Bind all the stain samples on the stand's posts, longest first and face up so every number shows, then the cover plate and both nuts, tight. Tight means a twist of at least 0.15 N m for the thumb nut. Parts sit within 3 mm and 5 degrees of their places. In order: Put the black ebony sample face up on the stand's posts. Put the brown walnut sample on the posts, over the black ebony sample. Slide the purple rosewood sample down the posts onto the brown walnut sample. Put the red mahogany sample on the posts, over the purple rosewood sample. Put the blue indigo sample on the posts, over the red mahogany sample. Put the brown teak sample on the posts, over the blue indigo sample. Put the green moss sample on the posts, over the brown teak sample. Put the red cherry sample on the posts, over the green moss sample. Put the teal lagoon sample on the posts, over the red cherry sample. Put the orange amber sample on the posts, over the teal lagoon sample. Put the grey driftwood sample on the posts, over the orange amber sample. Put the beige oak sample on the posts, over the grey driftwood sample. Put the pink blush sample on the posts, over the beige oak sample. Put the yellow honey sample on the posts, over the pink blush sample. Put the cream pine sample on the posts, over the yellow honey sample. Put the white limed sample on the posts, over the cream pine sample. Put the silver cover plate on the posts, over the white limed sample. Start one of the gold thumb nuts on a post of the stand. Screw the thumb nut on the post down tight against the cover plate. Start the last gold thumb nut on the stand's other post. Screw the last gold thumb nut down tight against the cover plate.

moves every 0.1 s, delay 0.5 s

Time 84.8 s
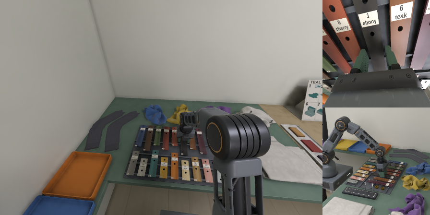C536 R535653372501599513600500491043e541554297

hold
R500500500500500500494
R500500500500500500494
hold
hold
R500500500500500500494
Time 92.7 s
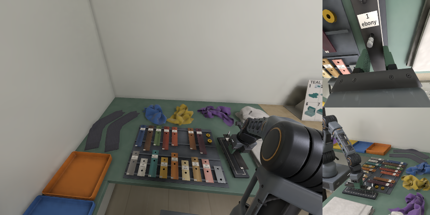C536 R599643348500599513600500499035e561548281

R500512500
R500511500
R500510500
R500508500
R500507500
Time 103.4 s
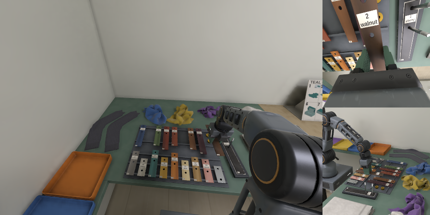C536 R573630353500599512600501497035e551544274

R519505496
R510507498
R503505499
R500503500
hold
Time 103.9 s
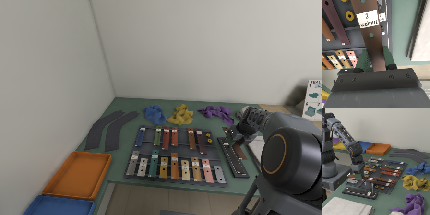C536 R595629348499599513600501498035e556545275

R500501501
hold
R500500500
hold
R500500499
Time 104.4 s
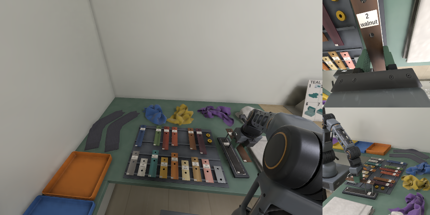C536 R599632348500599512600501498035e558546276

R500501499
R500502499
R500502500
R500503500
R500504500
R500504500
R500504500
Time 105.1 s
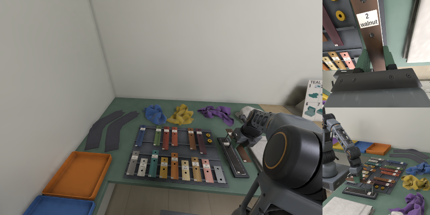C536 R599632347500599512600501498035e559546276

hold
hold
hold
R500503500
R500506500
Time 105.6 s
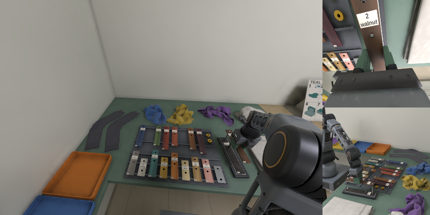C536 R599634347500599512600501498035e559546277

R500510500
R499512500
R499516500
R499520499499500500500
R499523499
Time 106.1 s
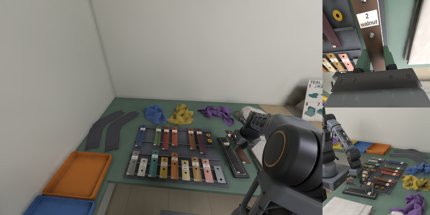C536 R599635347500599512600501498035e559546277

R499520499
R499517499
R499515500
R499511500
R500507500
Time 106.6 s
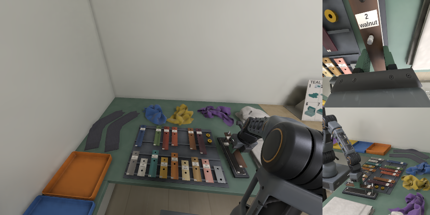C536 R599643347500599512600500497035e561547280

R500505500
R500503500500500500514
R500502500500500500509
hold
hold
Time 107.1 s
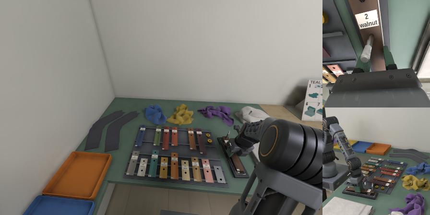C536 R599651347500599512600500497035e563549284

hold
hold
R500499500
hold
hold
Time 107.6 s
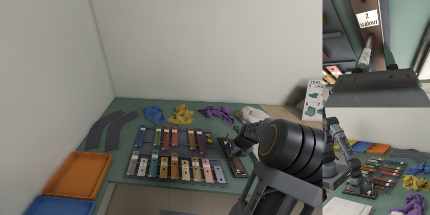C536 R599652347500599512600501498042e564550285

hold
R500494500
R501487500
R500479500
R496475500
R483476499
R469482499500501500500
R459491507500502500500
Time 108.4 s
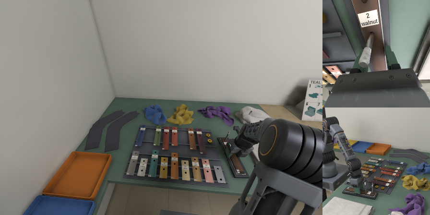C536 R599651347500599512600501498044e563550284

R455499516500502500500
R457503527500502500500
R461504533500502500500
R467505536500502500500
R472507534500502501500
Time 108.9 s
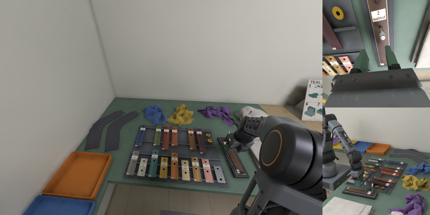C536 R592640347500599512600500497044e557546278

R477511528501502501500
R482516521
R489517513
R496515507500500500500
hold
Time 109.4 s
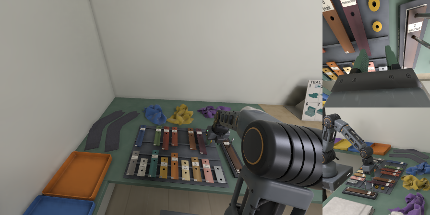C536 R571641361501599512600499493044e553548284

R500503501
hold
hold
R500503499
R499507499
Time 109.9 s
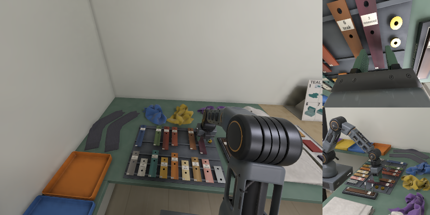C536 R563648370501599512600500491044e551552294

R499510499
R499511499
R500510499
R500508499
R500504500
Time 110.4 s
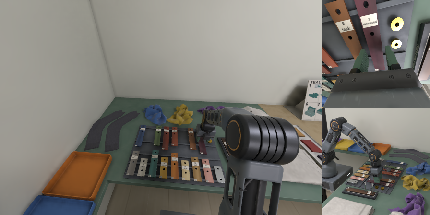C536 R563649371501599512600500491044e551553295

R499502500
hold
hold
R501500500500500500494
hold
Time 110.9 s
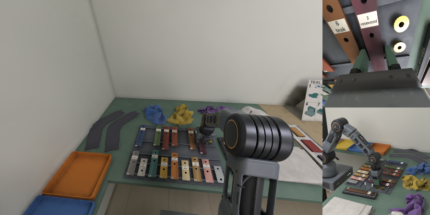C536 R562654370501599512600500491044e552554297

R500500500
hold
hold
R500500500500500500494
hold
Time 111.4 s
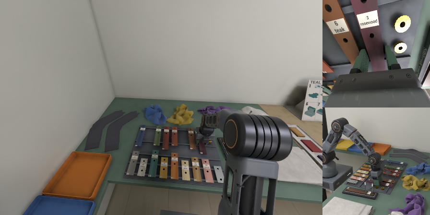C536 R562655370501599512600500491044e552554297

R500500500500500500494
hold
R500500500500500500494
hold
hold
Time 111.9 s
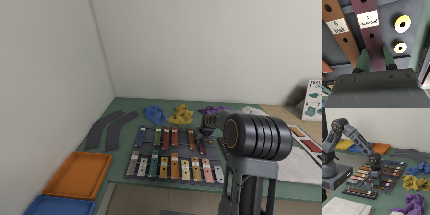C536 R562655370501599512600500491035e552554297

R500495500
R500489500
R499481499
R499475499
R500468499500499500500
R502462498
R509460494500498500500
R519463490500498500500
R531477483499498500500
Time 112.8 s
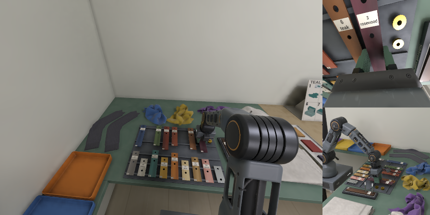C536 R562649370501599512600500491035e551553295

R539491478499498500500
R544500474500498500500
R545501472500498500500
R542501474
R537500479499499499500
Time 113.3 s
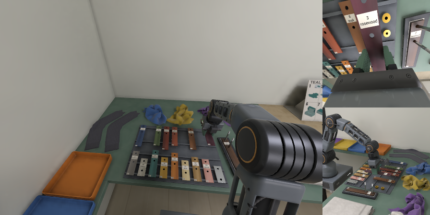C536 R567630367501599513600500494035e551548285

R530501483
R524502486
R515504490
R507506494500500500500
R502506498
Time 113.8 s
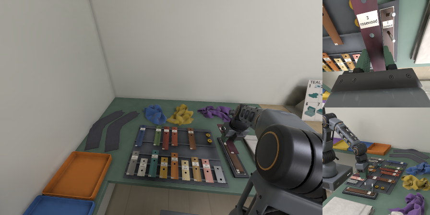C536 R590629353500599512600501497035e556546277

R500504499
hold
hold
hold
R501500501
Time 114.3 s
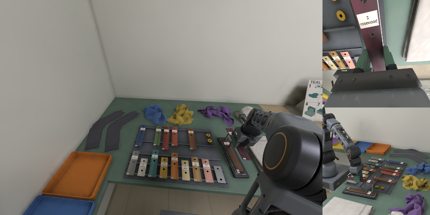C536 R599631347500599512600500498035e558546276

R501501501
R501502501
R500503501
R500504500
R500504499
R500506500
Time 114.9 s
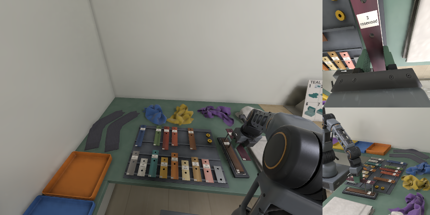C536 R599632347500599512600500498035e558546276

R500505501
R500503500
hold
hold
hold
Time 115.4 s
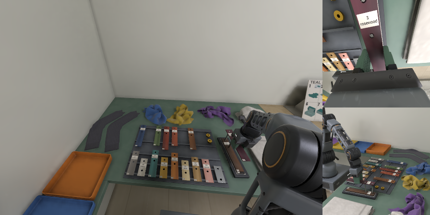C536 R599634348500599512600500498035e559546277

R500502500
R501505501
R501509501
R501512501
R500515501
R500518500
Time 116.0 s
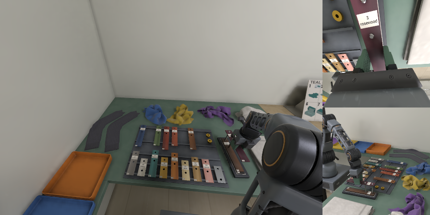C536 R599635348500599512600500498035e559546278

R499522500
R499523499498500500504
R499523498
R499523497
R499522496
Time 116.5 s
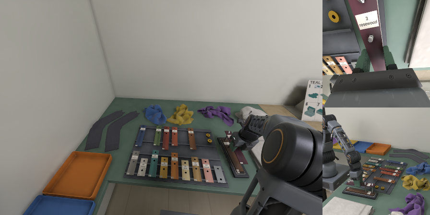C536 R599641348500599514600500498036e561547280

R499521496
R500514497
R500512498499499500514
R500510498499499500509
hold
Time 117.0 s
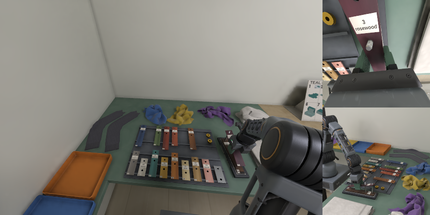C536 R599646348501599514600499497036e562548282

R499499500
hold
hold
hold
hold
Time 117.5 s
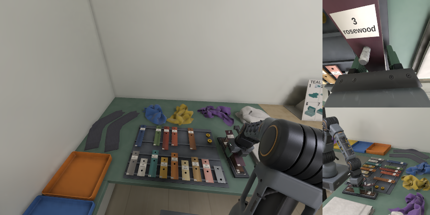C536 R599651347501599512600500498049e563550284

hold
R500497500502500500500
R500494500503500500500
R500491500505500500500
R500489501507500500500
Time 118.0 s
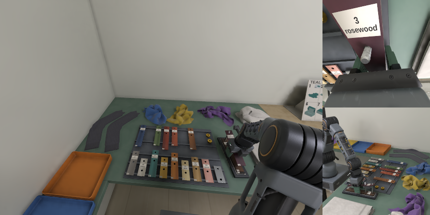C536 R599651347501599512600500498044e563550284

R500487501508500500500
R501487502508500500500
R500488501508500500500
R500488501508500500500
R499490500506500500500
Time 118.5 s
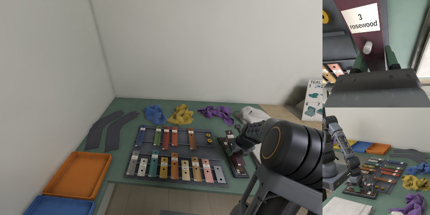C536 R599648347501598518600500498044e562548282

R500493501504500500500
R500496501
hold
hold
hold
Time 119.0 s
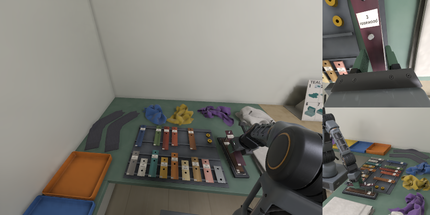C536 R599641348501595532600500498044e559546276

R500501500500501499500
R500501500500501497500
R501501499499501494500
R501500499498502493500
R500500500498502493500
R500500500499501494500
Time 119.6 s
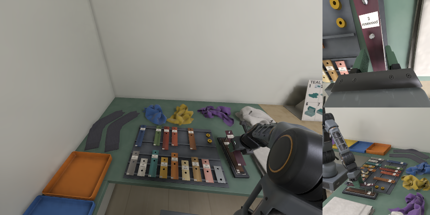C536 R599640348501594534600500498044e558545274

R501501500500501495500
R501501500500501496500
hold
hold
hold
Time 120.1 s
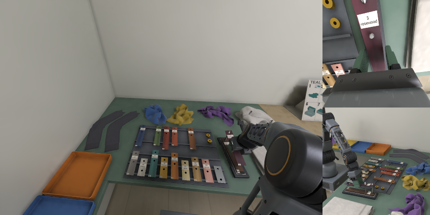C536 R599640348512594532599489496044e557545273

R500500500500500500494
hold
hold
R500500500500500500494
hold
R500500500500500500494
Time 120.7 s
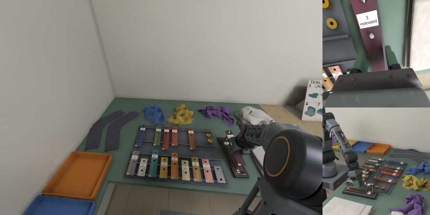C536 R599641348516593532599484495044e556545273

hold
R500500500500500500494
hold
hold
R500499500499500501500
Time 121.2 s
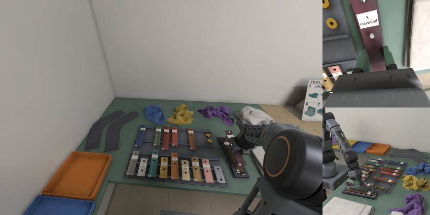C536 R599641348516594531599484495035e556545273

R499498500498500501500
R499498500497500502500
R499498500497500503500
R500497500496499504500
R500496500495499504500
R500496499495499504500
R500496499495499505500
R500496500495500505500
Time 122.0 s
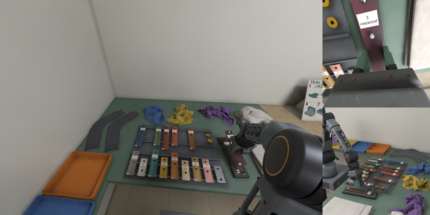C536 R599640348514595528599487495035e556545274

R500496500495500504500
R501497500496499503500
R501498501497499503500
R500499501497500502500
R499498501498500501500
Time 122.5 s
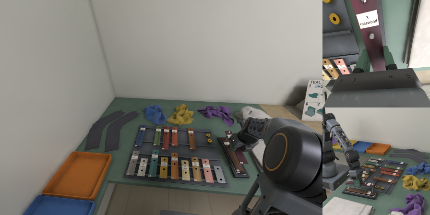C536 R599638348506598520600494498035e558545276

R499499501499500501500
hold
hold
R500502500501500500500
R500503500502500500500
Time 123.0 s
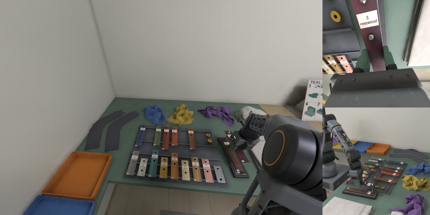C536 R599637348501599513600500498035e559547278

R500504500
R500503499501500500500
hold
hold
hold
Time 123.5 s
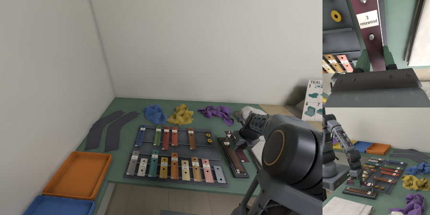C536 R599637348500599513600500498035e560547278

R501501500
R500502500
hold
R500500501
R500500500
hold
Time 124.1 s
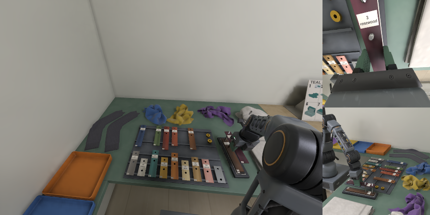C536 R599638347500599515600500498035e560547278

R500501499
hold
hold
R500501500
hold
hold
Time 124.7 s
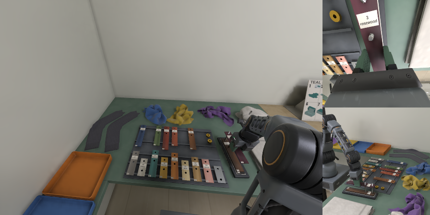C536 R599639347500599515600500498035e560547278

R500501500
hold
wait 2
R501501500
hold
R500500500
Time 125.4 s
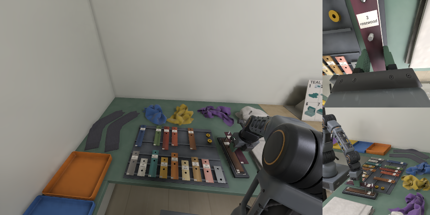C536 R599639347500599515600500498035e560547278

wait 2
R500502500
R500505500
R500509500
R500512499
R500514499
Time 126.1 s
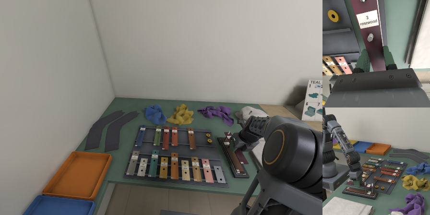C536 R599640347500599515600500498035e560547279

R499516499
R499516499
R500513499
R500509499
R499507500
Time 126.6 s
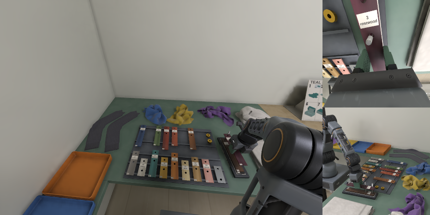C536 R599644347500599515600500498035e561547280

hold
hold
hold
R500500500500500500514
R500500500500500500509
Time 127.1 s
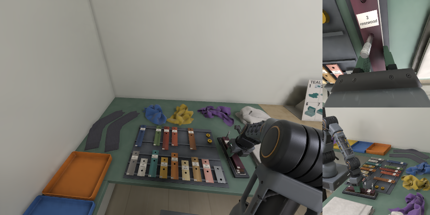C536 R599650347500599515600500498035e563549283

hold
hold
hold
hold
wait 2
R500494500
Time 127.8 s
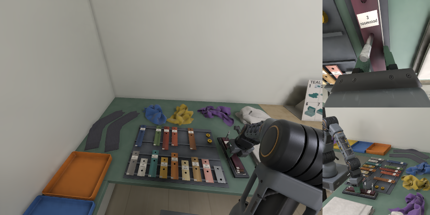C536 R599651347500599515600500498041e563549284

R500488500
R500480499
R498477498
R484479498
R469485501
R459492504
R455498507
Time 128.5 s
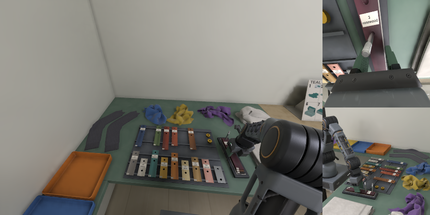C536 R599649347500599515600500498044e562549282

R453501511500501500500
R453502514
R454502516500501501500
R454501516499501501500
R455501516499502500500
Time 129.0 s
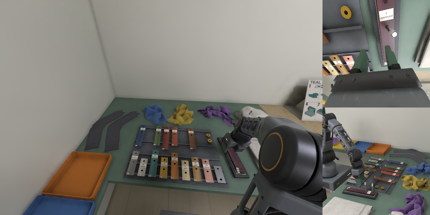C536 R588640348500599515600500498044e556545276

R455501516
R455500516500501501500
R454501516500501501500
R454502517500501501500
R453503518500501501500
